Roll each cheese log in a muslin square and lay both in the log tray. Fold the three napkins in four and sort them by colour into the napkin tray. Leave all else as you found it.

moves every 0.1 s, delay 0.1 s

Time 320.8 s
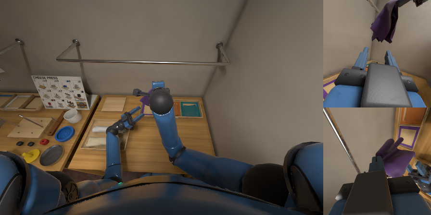C553 R492598354492553584505585447002e518641281 L467644349580461545550503414051e442655246

R500492499 L516494495506491490500
R500493499 L514496496505492491500
R500495499 L511497497504493493500
L508498498503495496500
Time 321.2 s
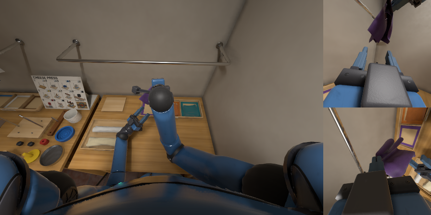C553 R492594353491553584505585447002e515638284 L474641347565445552563501422055e443655239

R500498500 L505499499502497497504
hold
hold
hold
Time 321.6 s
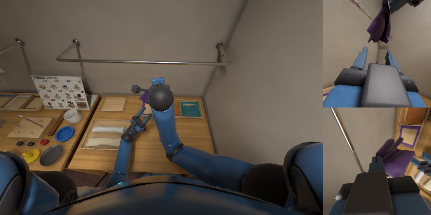C553 R492593353491553584505585447002e515638284 L476640347561441553566501425055e443655238

L500499499500500500504
L500499499500500500504
L500500500500500500497
L500500500
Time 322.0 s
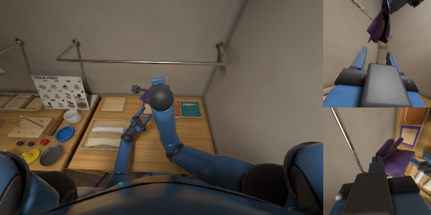C553 R492594353492553584505585447002e515638284 L476640347561441553566501425059e443655238

hold
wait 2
L501499500501499500500
L502498501502498500494
L504497504504496500500
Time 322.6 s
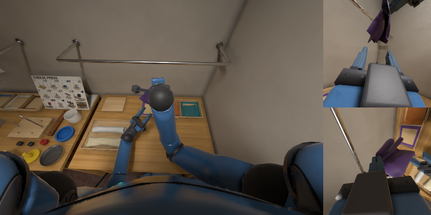C553 R492594353492553584505585447002e515638284 L476640347560441553567501426050e443655238

L505496505505493499494
L506495506506491499500
L507494507507490499494
L507493506508490499500
